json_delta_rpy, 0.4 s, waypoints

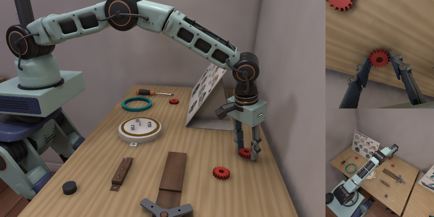R 744 -25 29, 16 14 -98, -65 76 0, 48. Base. Camera 600 -701 466, -17 89 -42, 98 19 -1

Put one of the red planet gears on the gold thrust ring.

{"arm": {"position": {"x": -27.6, "y": -2.9, "z": 29.3}, "rotation": {"roll": 0.0, "pitch": 0.2, "yaw": 0.3}, "grip": 0.32}, "base": {"forward": 0.0, "left": -0.2, "turn_left": 0.0}}
